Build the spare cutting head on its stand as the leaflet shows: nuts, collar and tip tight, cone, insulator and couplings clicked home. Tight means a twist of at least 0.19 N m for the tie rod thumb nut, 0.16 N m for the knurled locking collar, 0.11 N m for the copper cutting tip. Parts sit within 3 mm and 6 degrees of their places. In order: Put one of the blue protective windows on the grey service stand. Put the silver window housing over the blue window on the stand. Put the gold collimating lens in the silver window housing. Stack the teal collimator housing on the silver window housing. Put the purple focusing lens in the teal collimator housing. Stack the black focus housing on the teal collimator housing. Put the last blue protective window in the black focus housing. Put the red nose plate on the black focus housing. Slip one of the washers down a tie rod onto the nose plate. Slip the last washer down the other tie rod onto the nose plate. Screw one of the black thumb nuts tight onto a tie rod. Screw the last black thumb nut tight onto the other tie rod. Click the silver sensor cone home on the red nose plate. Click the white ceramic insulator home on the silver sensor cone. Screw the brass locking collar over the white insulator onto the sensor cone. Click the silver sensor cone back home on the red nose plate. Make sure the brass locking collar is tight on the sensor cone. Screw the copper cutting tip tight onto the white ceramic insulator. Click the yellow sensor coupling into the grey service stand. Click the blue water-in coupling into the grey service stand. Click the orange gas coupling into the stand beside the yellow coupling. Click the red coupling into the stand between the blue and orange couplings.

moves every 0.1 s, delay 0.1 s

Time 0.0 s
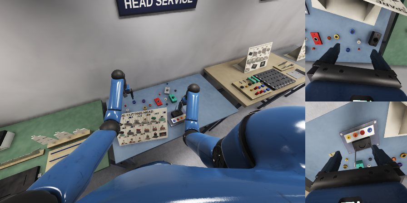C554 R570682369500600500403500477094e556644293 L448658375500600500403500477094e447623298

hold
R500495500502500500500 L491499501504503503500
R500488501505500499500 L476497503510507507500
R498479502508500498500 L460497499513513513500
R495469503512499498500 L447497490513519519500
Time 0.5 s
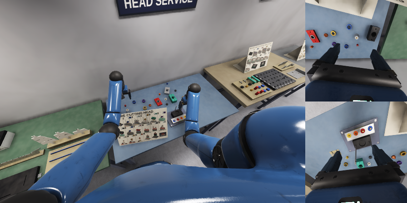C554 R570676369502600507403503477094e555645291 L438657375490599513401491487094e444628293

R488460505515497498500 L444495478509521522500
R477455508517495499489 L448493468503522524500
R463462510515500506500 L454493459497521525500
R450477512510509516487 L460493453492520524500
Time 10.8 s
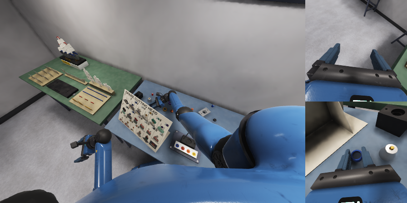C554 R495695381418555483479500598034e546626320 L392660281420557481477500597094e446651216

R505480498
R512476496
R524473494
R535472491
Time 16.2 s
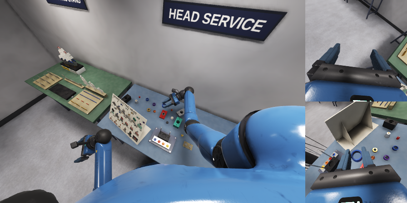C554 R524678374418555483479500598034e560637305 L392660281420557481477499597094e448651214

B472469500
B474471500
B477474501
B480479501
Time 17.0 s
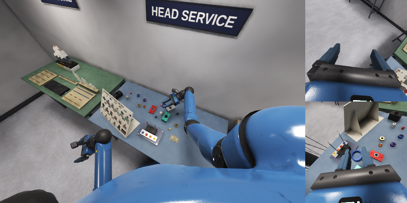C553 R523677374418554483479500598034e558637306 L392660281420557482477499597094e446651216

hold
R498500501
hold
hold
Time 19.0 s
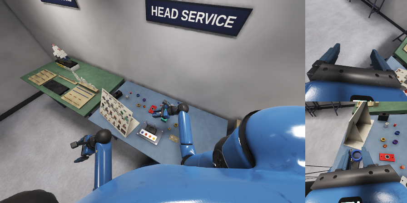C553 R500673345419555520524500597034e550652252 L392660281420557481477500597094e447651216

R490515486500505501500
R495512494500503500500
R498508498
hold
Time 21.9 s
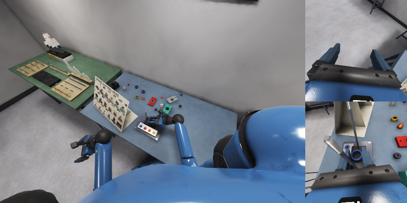C554 R495679339421555526531500595034e551651245 L392660281420557481477500597094e446651216

hold
hold
R500501500
R500504501
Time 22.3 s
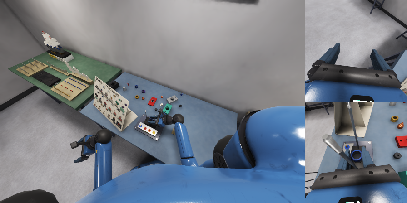C554 R495679340421555526531500595034e551651245 L392661281420557481477500597094e446651216

R500506501
R500506500500500501500
R500505500
R500505500
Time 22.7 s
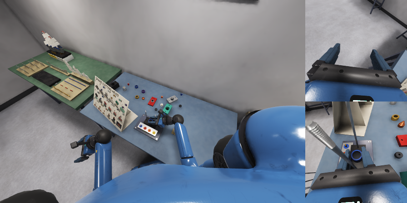C554 R495681340420554526531500595034e551651245 L392661281420557481477500597094e446651216

R500505500
hold
hold
hold
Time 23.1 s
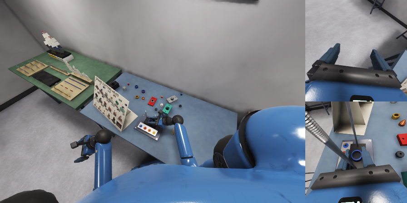C554 R495683340420554526531500595034e551651245 L392661281420557481477500597094e446651216

R500503500
R500505500500500500510
R500503500
hold
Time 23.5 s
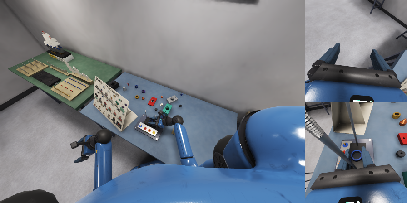C554 R495684340420554526531500595034e551651245 L392661281420557481477500597094e446651216

hold
hold
hold
R505497498
R510494496
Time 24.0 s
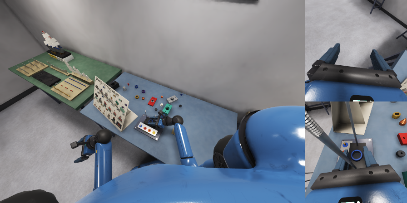C554 R496684339420554526531500595044e551651245 L392661281420557481477500597094e446651216

R517488494
R524485493501499498500
R531487495504491492500
R536491501506483486507
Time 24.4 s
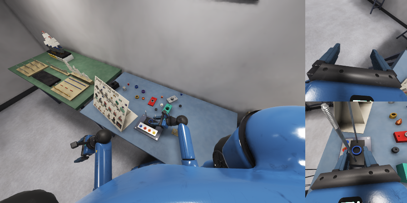C554 R504679337421556525529498596044e549651244 L392661281420557481477500597094e446651216

R540498516503482483500
R541506532500485483522
R537507543498487485500
R532505548498489486529
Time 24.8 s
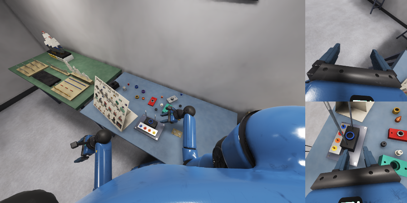C554 R522679346432573509503491599056e551651267 L392661281420557481477500597094e446651216

R527503550500489487500
R523503552501489487500
R520503554503487485500
R519503554504486483500
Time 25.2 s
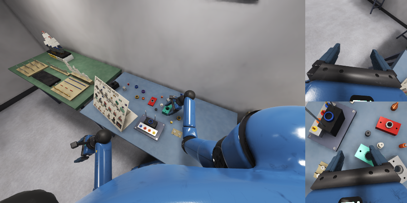C554 R533681369447585498484492598078e554643295 L392661281420557481477499597094e446651216

R521504555505486480500
R522505554506486477500
R522506548505488477500
R521507540505491478500
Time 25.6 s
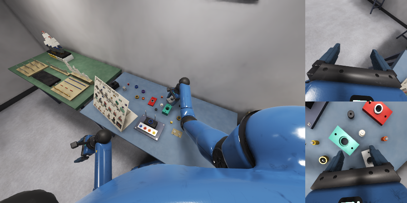C554 R543683392476597495461495592078e552629317 L392661281420557481477500597094e446651215

R516510529505494483500
R510513519504496488500
R506514510503498493500
R503511504
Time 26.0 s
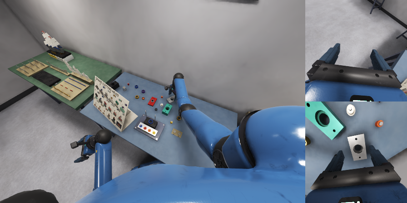C554 R549688404499600499452501588078e550621325 L392661281420557481477500597094e446651216

R501507501501500499500
R500503501
hold
hold
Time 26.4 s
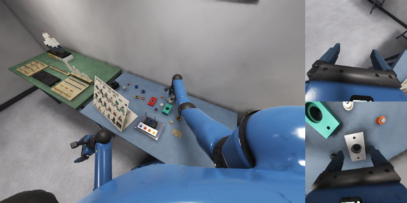C554 R550691404500600500452500588078e550621325 L392661281420557481477500597094e446651216

R500510500
R500520501
R500521501
R500518501501500500460
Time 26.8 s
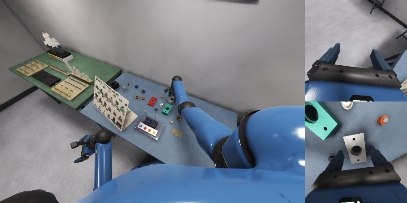C554 R550696405500600500452500588078e550618328 L392661281420557481477500597094e446651216

R500513500500500500460
R500506500500500500460
hold
R500500500500500500460
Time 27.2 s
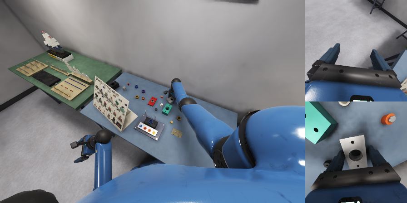C554 R550701405500600500452500588060e550616329 L392661281420557481477500597094e446651216

R500499501500500500460
R500499500500500500490
R500499500500500500490
R500499500500500500490
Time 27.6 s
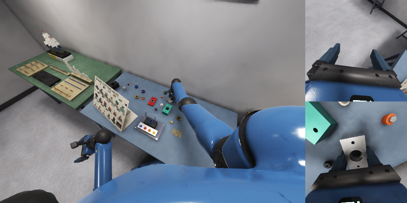C554 R550701405500600500452500588056e549615329 L392661281420557481477500597094e446651215

hold
hold
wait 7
R500496500 L500497499
R500489500e500494498 L500491499e500492500
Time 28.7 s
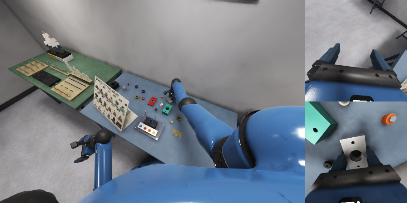C554 R550701405500600500452500588056e550616329 L392660280420557481477500597094e446651215

R500481500e500486498 L500483500e500483500
R500476499e500482498 L500477500e500479501
R500476498e500483497 L500477499e500479501
R500479499e500481499 L500481499e500480499
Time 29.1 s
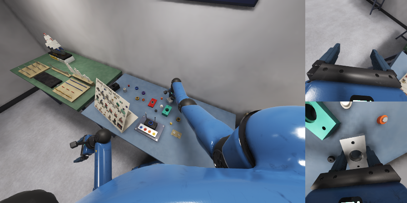C554 R550700405500600500452500588056e549618328 L392659281420557481477499597094e446652216

R500487500e500481502 L500488499e500483498
R500495501 L500496500
hold
hold
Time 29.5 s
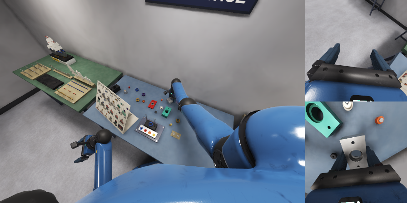C554 R550701405500600500452500588056e549616329 L392661281420557481477500597094e446651215

hold
hold
R500494499501501500500
R501491498500502500500
R503489496500504500500
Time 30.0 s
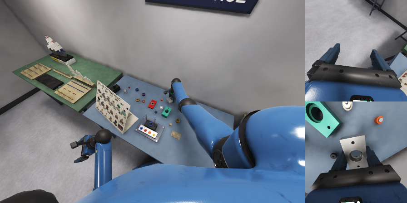C554 R550699404500600500454500589056e550618328 L392660281420557481477500597094e446651216

R506486493500506500500
R513488484500509500500
R521491476500514500500
R528497467500522500500
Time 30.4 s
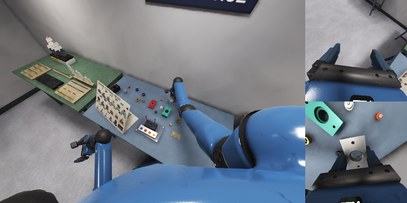C554 R554695399500600500464500593056e552628318 L392660280420557481477500597094e446651215

R534502461500528500500
R536508458500531501500
R536512459500533500500
R533516462499530500500
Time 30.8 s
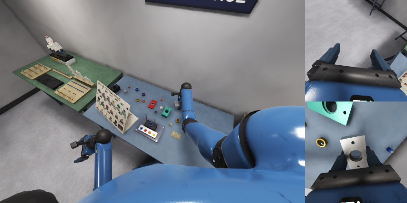C554 R569697382499600501507499600056e557640301 L392660281420557481477500597094e446651216

R529517466499526500500
R524518473500520500500
R518518480500513500500
R510514488500508499500
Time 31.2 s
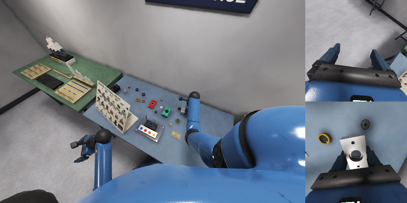C554 R581705369499600500542500591056e560645291 L392660281420557481477500597094e446651216

R504510494500505499500
R502505498
R500502499
hold
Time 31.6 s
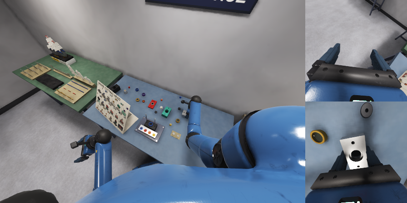C554 R583710366500600500548500588056e560645289 L392660281420557481477500597094e446651215

hold
hold
R501501500
R501505500
R500505500
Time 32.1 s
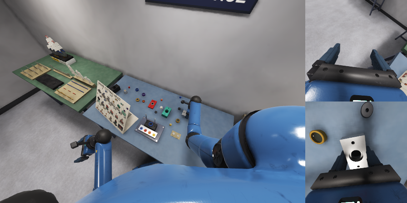C554 R583711366500600500548500588056e560645290 L392660281420557481477500597094e446651216

R500504500
R500502500
R500502500500500500514
hold
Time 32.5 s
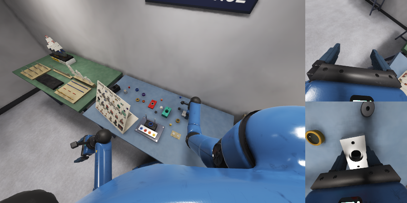C554 R583713366500600500548500588056e560645290 L392660281420557481477500597094e446651216

hold
hold
hold
hold
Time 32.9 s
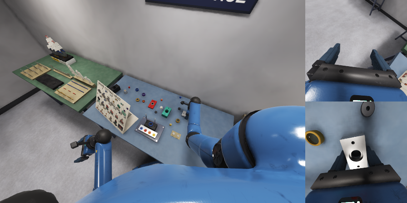C554 R583713366500600500548500588070e560645290 L392660281420557481477500597094e446651216

hold
hold
R500494500
R500487500
R500480500501500502500
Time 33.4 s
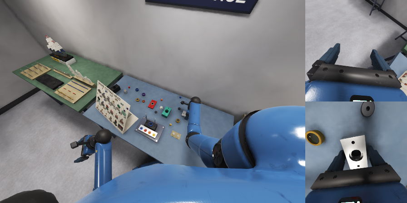C554 R583711366500600500548500588070e560645290 L392660281420557481477500597094e446651216

R499476500502500505500
R498482500507500514500
R497490501512500524508
R497493501515500529500
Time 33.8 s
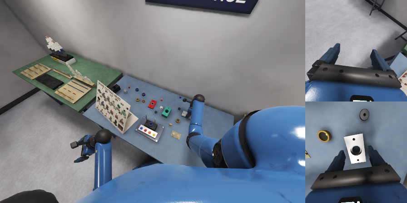C554 R582703367479597511548500588070e563646287 L392660281420557481477500597094e447651216

R498492502516500531510
R498492502516500530500
R499492501515501527500
R500493500512501523500
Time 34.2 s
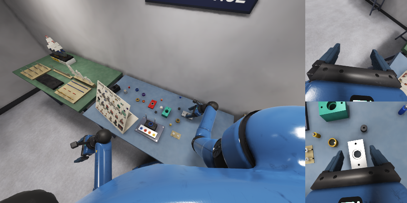C554 R581700367444577530548500588080e570645284 L392660281420557481477500597094e446651216

R500494500510500518500
R500496500507500512500
R500498499504500508500
hold
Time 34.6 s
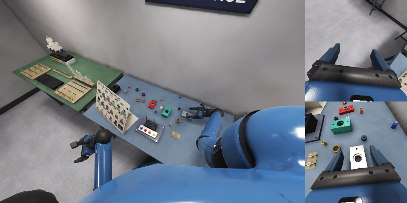C554 R581698367428557540548500588080e574644285 L392660281420557481477500597094e446651216

hold
R500500500500500500500
hold
hold
R500509500
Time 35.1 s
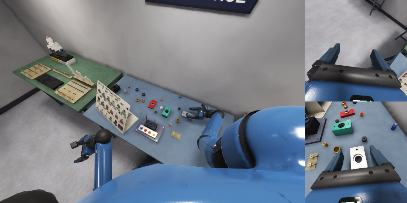C554 R581698367426555540548500588080e575644285 L392660281420557481477500597094e446651216

R499519500500499500500
R499521501
R500518501500500500460 L500500500
R500512500500500500460
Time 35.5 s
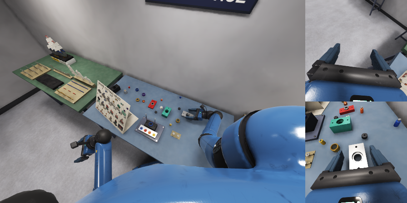C554 R581706368426554540547500588080e577642289 L392660281420557481477500597094e446651216

R500507499500500500460
hold
R500500500500500499460
R500500500500500500460
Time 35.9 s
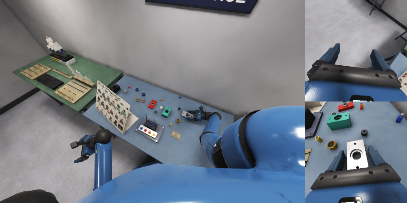C554 R581708367426554540547500588056e578641290 L392660281420557481477500597094e446651216

R500500500500500500490
R500500500500500500490
R500500500500500500490
hold
hold
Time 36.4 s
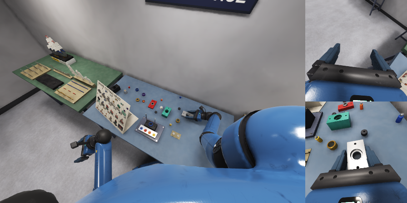C554 R581708368426554540547500588056e578641290 L392660281420557481477499597094e446651216

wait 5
R499501500
hold
hold
R500496500
R499491500
R498482500
R495475498
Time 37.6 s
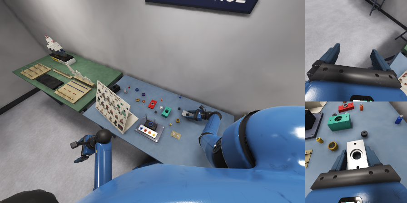C554 R581704367426555539547500588056e576643287 L392660280420557481477500597094e446651215

R488468497
R480464495
R472462493
R466460493
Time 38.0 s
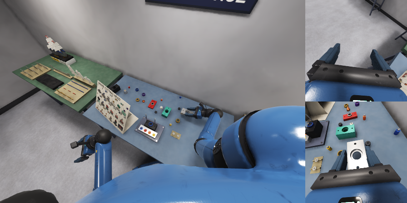C554 R572689365427555539548500588056e567647279 L392660281420557481477500597094e446651216

R462458492
R459458491
R457460491
R456461491501500501500
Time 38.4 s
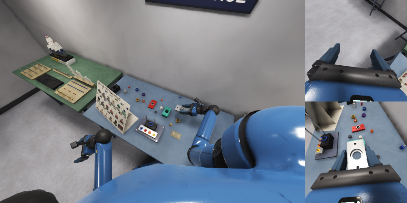C554 R554672362427555540548500588056e558651270 L392660281420557481477500597094e446651216

R456462490
R455463490
R457466491
R460471492
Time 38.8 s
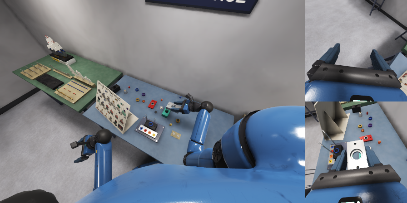C554 R535656358427555540548500588056e552652264 L392660281420557481477500597094e446651216

R465478493
R471485494
R480494495
R489500498
